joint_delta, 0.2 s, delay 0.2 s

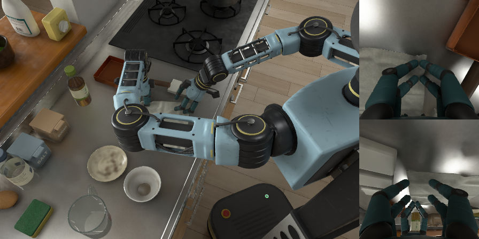R joints 85 -16 -109 66 82 -43 -69, 441 248 28, 20 46 -87, -92 39 0, 36, tips 19 -26 131, 19 26 131, -19 26 131, -19 -26 131. L joints 75 60 -88 82 -96 78 -2, 514 375 16, 0 0 -100, 91 -42 0, 0, tips 19 8 131, 19 -9 131, -19 -8 131, -19 8 131. Torso joints 707. Camera -155 494 895, 51 -21 -83, -37 -93 0

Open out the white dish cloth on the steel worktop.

R497500498499498502501501t500500500i500501500m500500500r500500500 L500500500499500500499501t500501500i500499500m500500500r500500500
